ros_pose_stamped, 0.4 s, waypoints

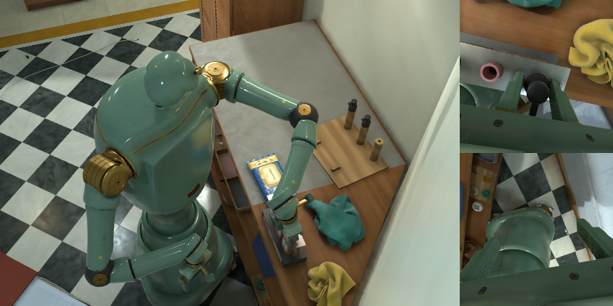R 301 -170 764, 0 0 -100, 0 -100 0, 110. L 504 81 949, 12 19 -97, 84 -54 0, 36. Base. Camera 873 -654 2423, -39 46 -79, 77 63 -2
right_pose: {position: {x: 0.3006, y: -0.1698, z: 0.7635}, orientation: {x: 1.000, y: 0.000, z: -0.001, w: 0.000}}
right_gripper: {position: 0.1100}
left_pose: {position: {x: 0.5040, y: 0.0810, z: 0.9495}, orientation: {x: -0.871, y: -0.477, z: -0.100, w: 0.056}}
left_gripper: {position: 0.0361}
base: {forward: 0.0000, left: 0.0000, turn_left: 0.000}

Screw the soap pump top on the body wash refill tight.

right_pose: {position: {x: 0.3005, y: -0.1696, z: 0.7636}, orientation: {x: 1.000, y: 0.000, z: 0.000, w: 0.000}}
left_pose: {position: {x: 0.5047, y: 0.0810, z: 0.9496}, orientation: {x: -0.874, y: -0.479, z: -0.072, w: 0.040}}
left_gripper: {position: 0.0520}
base: {forward: 0.0000, left: -0.0001, turn_left: 0.000}
